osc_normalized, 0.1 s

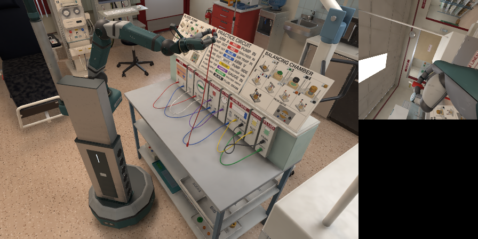R -38 -693 1627, 43 -79 43, -86 -51 -8, 1, tips 18 35 106, 19 56 108, 7 46 63. Base. Camera -1048 -768 1978, 75 18 -64, 23 -97 0

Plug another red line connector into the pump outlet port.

[-0.057, -0.029, -0.007, 0.000, 0.000, -0.012, 1.00, 0.000, 0.000, 0.000, 0.000, 0.000, 0.000, 0.000, 0.000, 0.000, 0.000, 0.000, 0.000]
